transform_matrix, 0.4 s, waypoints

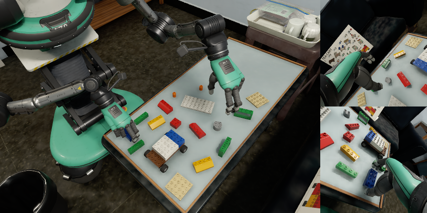R 370 20 31, 0 0 -100, 100 6 0, 74, tips 15 3 125, 24 91 126, 6 92 125, -10 40 66, -21 39 60. L 587 262 186, -1 0 -100, -98 22 1, 78, tips 15 0 124, 23 -94 125, 6 -93 126, -10 -40 66, -22 -40 59. Camera 837 -145 699, -54 38 -76, 65 76 -8
right matrix: -0.059 0.998 0.000 0.370 0.998 0.059 -0.001 0.020 -0.001 0.000 -1.000 0.031; gripper: 0.074; thumb: 0.015 0.003 0.125; index: 0.024 0.091 0.126; middle: 0.006 0.092 0.125; ring: -0.010 0.040 0.066; little: -0.021 0.039 0.060
left matrix: -0.218 -0.976 -0.005 0.587 -0.976 0.218 0.002 0.262 -0.001 0.005 -1.000 0.186; gripper: 0.078; thumb: 0.015 0.000 0.124; index: 0.023 -0.094 0.125; middle: 0.006 -0.093 0.126; ring: -0.010 -0.040 0.066; little: -0.022 -0.040 0.059

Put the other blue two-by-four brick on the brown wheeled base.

right matrix: -0.067 0.998 0.000 0.369 0.998 0.067 -0.001 0.020 -0.001 0.000 -1.000 0.026; gripper: 0.059; thumb: 0.015 0.007 0.125; index: 0.024 0.086 0.125; middle: 0.006 0.086 0.125; ring: -0.010 0.040 0.065; little: -0.021 0.040 0.060
left middle: 0.006 -0.094 0.126; little: -0.021 -0.039 0.059
